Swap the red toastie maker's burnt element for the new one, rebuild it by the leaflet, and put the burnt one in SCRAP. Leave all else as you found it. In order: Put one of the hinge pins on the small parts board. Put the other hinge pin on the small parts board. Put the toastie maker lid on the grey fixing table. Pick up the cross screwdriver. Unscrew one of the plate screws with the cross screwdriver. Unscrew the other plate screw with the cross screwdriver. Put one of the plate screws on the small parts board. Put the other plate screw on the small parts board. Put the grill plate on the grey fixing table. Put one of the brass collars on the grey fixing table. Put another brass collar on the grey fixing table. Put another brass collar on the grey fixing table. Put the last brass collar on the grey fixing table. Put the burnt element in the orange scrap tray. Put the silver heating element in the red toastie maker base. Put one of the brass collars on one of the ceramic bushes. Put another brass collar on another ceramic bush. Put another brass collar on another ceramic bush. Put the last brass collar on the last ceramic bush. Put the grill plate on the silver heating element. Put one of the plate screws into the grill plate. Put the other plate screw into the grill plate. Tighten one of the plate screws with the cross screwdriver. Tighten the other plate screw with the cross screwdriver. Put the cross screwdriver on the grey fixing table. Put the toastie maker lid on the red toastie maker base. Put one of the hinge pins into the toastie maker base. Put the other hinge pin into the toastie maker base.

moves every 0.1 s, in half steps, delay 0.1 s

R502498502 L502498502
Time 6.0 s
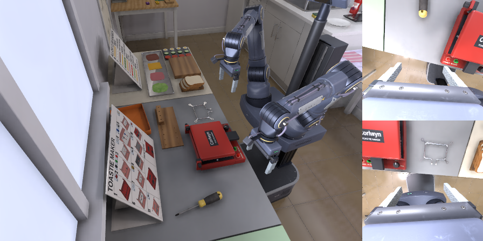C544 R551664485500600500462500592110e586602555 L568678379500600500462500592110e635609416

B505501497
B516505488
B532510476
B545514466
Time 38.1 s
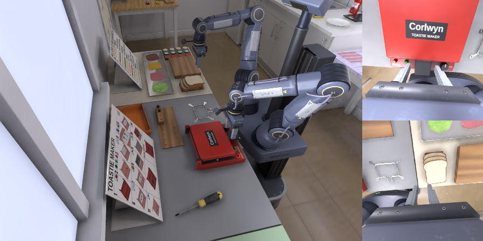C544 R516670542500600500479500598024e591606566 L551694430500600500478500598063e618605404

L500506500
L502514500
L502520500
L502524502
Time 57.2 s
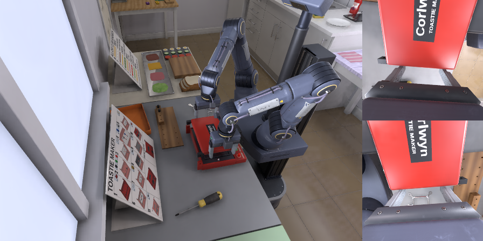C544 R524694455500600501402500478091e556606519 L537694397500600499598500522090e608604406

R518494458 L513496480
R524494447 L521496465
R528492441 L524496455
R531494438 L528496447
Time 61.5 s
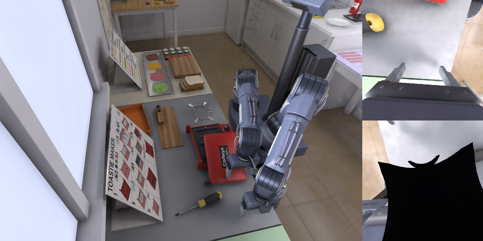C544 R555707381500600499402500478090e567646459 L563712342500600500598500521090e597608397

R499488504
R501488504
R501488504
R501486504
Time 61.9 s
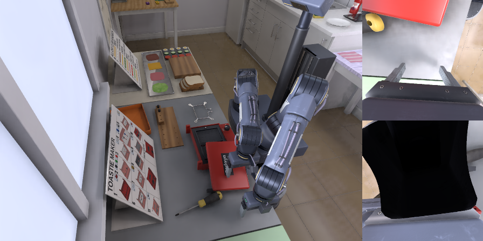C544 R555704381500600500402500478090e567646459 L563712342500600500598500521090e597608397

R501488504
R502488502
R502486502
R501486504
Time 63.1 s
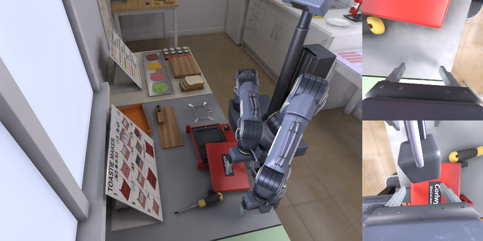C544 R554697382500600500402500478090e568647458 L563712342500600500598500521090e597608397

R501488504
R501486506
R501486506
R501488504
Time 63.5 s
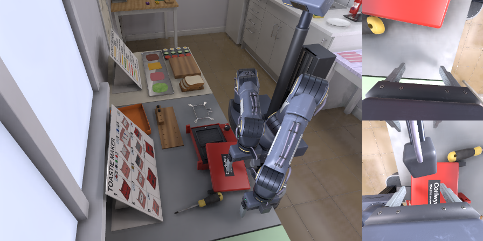C544 R554695382500600500402500478090e568646458 L563712342500600500598500521090e597608397

R499488504
R501488504
R501486504
R501488504
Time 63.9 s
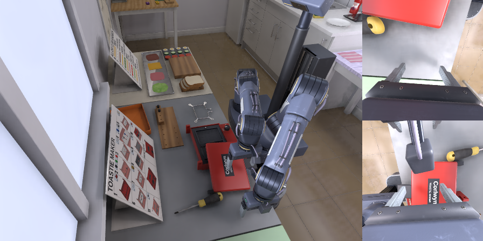C544 R554692382500600500402500478090e569647458 L563712342500600500598500521090e597608397

R501490504
R501492504
hold
hold
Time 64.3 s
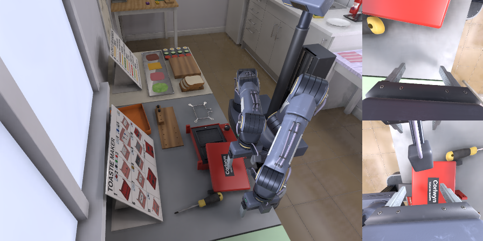C544 R554690382500600500402500478090e569648457 L563712342500600500598500521090e597608397

hold
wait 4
R499498506500502500470 L500498502500500500470
R499498510 L499498504
R496494518502500502500 L497498506502500502500
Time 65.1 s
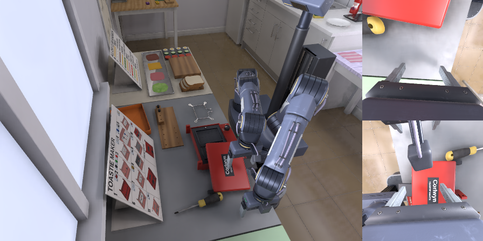C544 R554691383500600500402500479090e568647458 L563712342500600500598500521090e597608397

R495490523504500503500 L495496509504502503500
R494488529506502503500 L492496513506502503500
R491486535506502503500 L488498516508502503500
R488484543508502503500 L485498518509502505500
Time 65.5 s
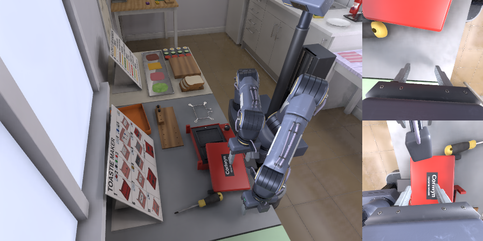C544 R552689388498600503402499480060e567640462 L561712345498600504598501520060e597608397

R485482548510502503500 L485498520511504506500
R482484554509504505500 L483498524511504506500
R482486558509504505500 L480498526511504506500
R484490560513504506500 L481496524511502506500
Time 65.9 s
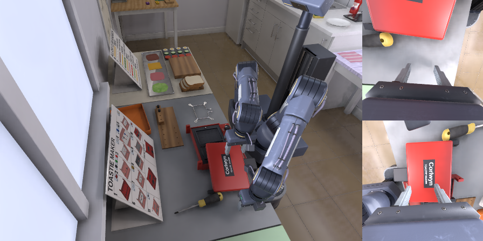C544 R548686398495599510402497482060e566631469 L557712349494599512598503518060e596609396

R483494562515504506500 L481496524513502506500
R486502561515504506500 L481498522513504506500
R485506563515504506500 L481498522513504506500
R486510561515504506500 L483498522513504506500
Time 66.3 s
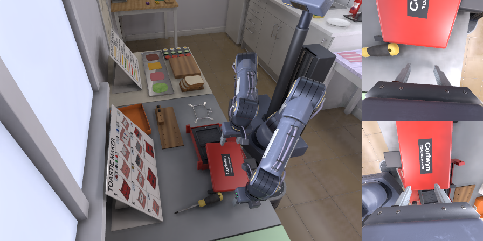C544 R545686410491598520401495484060e566625475 L553712353491597521599506516060e594610394

R486512559513504506500 L483498524511504506500
R489520549511504506500 L485500524509502505500
R493530539508502503500 L488504525508502503500
R494536527506502503500 L493506523
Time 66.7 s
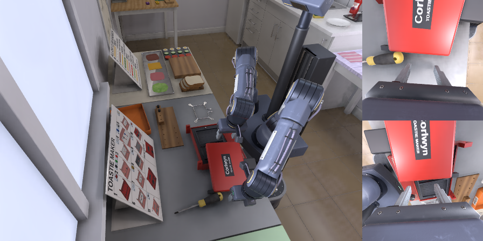C544 R542691420489595528401492486060e565622479 L550713357488595529599508515060e593611393

R496534516 L495506522
R497528510500500500500 L497504520
R499520506 L498504516
R499512504 L499502510
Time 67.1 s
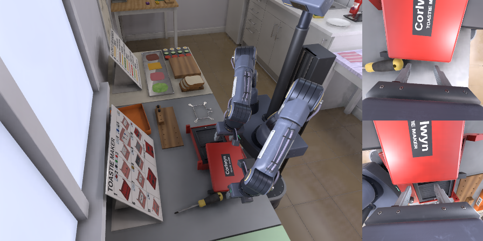C544 R541696422488595529401492486060e564622479 L549714361488595529599508514060e593611394

R501510504 L501502506
L501500504
hold
hold
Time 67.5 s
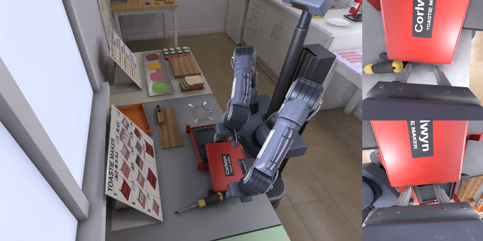C544 R541698422488595529401492486060e564622479 L549714361488595529599508514060e593611394

hold
hold
R502498500
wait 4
R502498500 L501498504
hold
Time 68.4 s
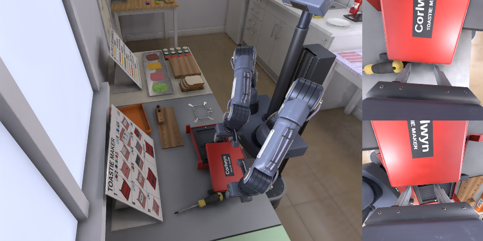C544 R541698422489595529401492486060e564622479 L549715362488595529599508514060e593610394

R502498498 L501498508502500502500
R503500496 L501500508
R503500494 L501500510
R501500496 L501500508
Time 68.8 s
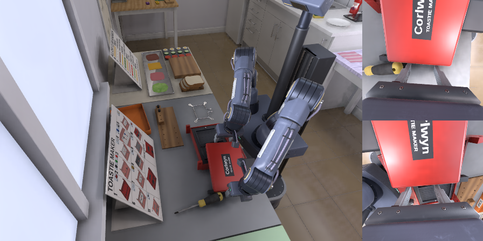C544 R541698421489595529401492486060e564623478 L549715363487595530599509514060e594610394

L501498508
R502498500
hold
hold
hold
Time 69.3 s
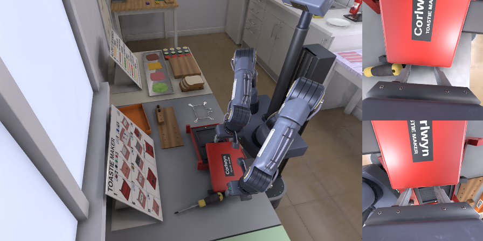C544 R541698420488595529401492486060e564623477 L549715363487595530599509514060e594610394

R502500500 L501498506
R503502494 L500496512
R503504490 L500494516
R504504486 L497494520
L497494522
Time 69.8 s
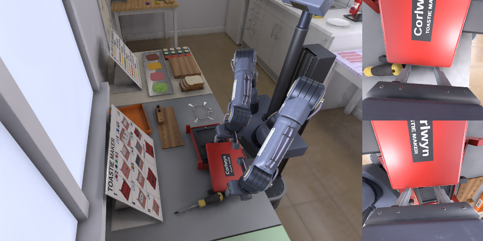C544 R541698420488594531401492486060e564624476 L549715363488595528599509515060e594610395

R504506484 L497494524
hold
hold
hold
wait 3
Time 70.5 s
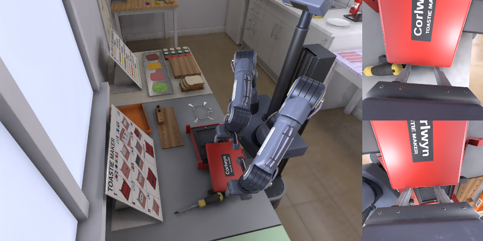C544 R541698420488594531401492486060e564624476 L549715363488596527599509515060e595610395

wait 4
L499492524
hold
R504504486492500499500 L499488522504500499500
R504504486490500499500 L501484522502500498500
R504502486488500496500 L501480522500500498500
R506500485488498496500 L503478523500500498500
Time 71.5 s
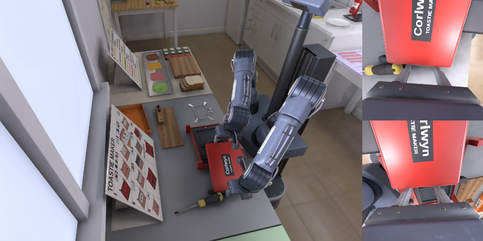C544 R541698420489595530401493485060e564623477 L549713363488596525598508515060e596609396

R506498485486498496500 L503478523500500498500
R506496485486500496500 L503476525500500498500
R506496485486500496500 L501476524500500498500
R506496483486500496500 L501476524500500498500
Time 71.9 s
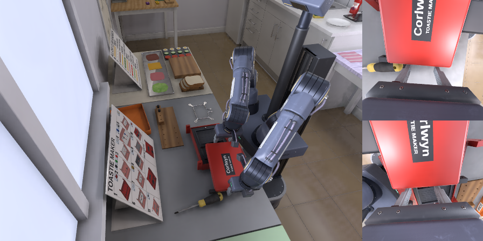C544 R541698421491596525401494484060e562622480 L550710363490598520598506517060e599607398

R506496483486500496500 L501478524500500498500
R506494485486500496500 L503476525500500498500
R506494483486500498500 L503476525502500498500
R506494483486500498500 L501478524502500498500
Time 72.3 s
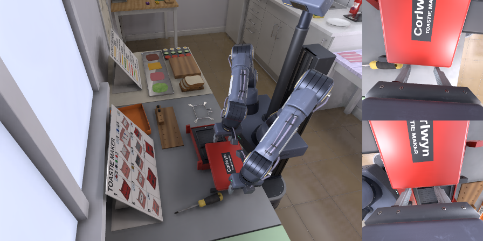C544 R541698421492598521402496483060e561620483 L551706362493599515598505518060e603606400

R506496483486500496500 L501478524500500498500
R506494483486500496500 L501478524500500498500
R508494483486500496500 L503478525500500498500
R509494481486500496500 L502478527502500498500
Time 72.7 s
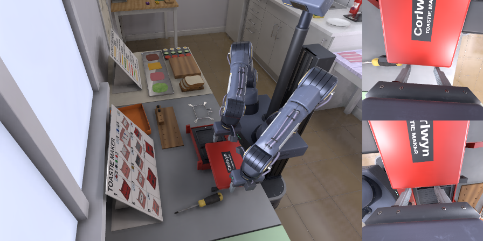C544 R540698421494599516402497482060e560618485 L552703362495599510598504519060e606605402

R506494483486500496500 L500478526502500498500
R507492481484500496500 L500478526502500500500
R509492481486500496500 L500478526502500500500
R509492481486500496500 L500478526502500498500
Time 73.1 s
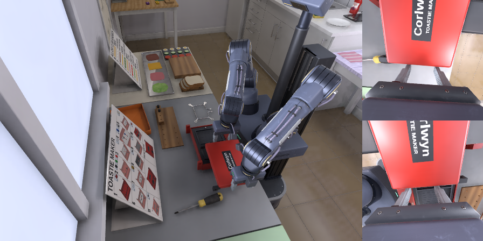C544 R540698421496599511402498480060e559617488 L553699362496600505598502521060e609604403

R509492481486500496500 L500478526502500498500
R507492481484500496500 L500478526502500498500
R509490481486500496500 L500480526502500498500
R509490481486500496500 L498482526502500498500
